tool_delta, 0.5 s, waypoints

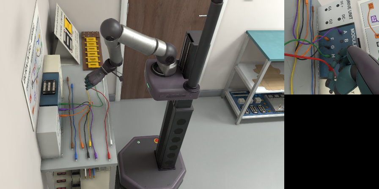R -194 1165 1266, -56 82 14, -44 -15 -89, 1, tips 17 35 106, 19 58 108, 7 45 63, -10 43 56, -22 41 51. Base. Camera 1295, 7 68 73, 99 -11 0

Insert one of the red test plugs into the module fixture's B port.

R517609508464506465499t500504498i500496498m500499501r500500501l501500501
